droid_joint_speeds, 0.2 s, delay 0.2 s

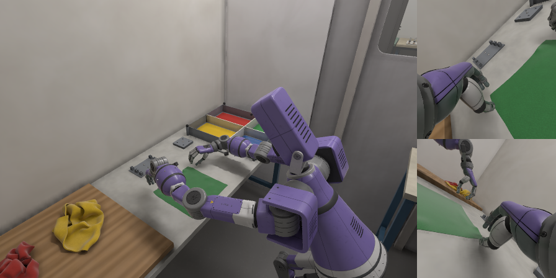R joints 95 16 -25 23 107 -61 -90, 744 -132 835, 35 52 -78, 43 65 62, 25, tips 15 27 124, 21 67 125, 4 67 125, -13 67 121. L joints 112 20 -69 44 67 -57 6, 757 154 865, 1 0 -100, -96 28 -1, 41, tips 15 -19 124, 21 -75 125, 4 -75 125, -13 -75 122. Torso joints 333. Base. Camera -83 798 1760, 52 -68 -52, -80 -60 -2

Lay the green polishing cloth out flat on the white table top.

[-0.51, 0.52, -0.17, 1.44, -0.37, 0.55, 1.16, 0.60, 0.000, -0.013, 0.000, 0.000, 0.014, 0.000, 0.000, 0.014, 0.000, 0.000, 0.014, 0.000, -0.03, 0.42, -0.15, 0.80, -0.15, 0.06, 0.53, 0.53, 0.000, 0.008, 0.000, 0.000, -0.005, 0.000, 0.000, -0.005, 0.000, 0.000, -0.005, 0.000, 0.001, 0.000, 0.000, 0.00]
